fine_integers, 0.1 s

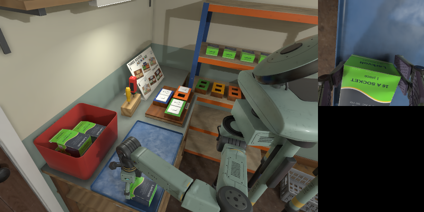R 668 137 32, 0 0 -100, -15 -99 0, 87. Base. Camera 588 548 788, -3 -80 -60, -100 -1 6
66844,13682,3206,-31287,2424,-23,8693,0,0,0

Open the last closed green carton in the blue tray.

67019,13585,3006,-31523,2439,-1644,7651,1,13,0
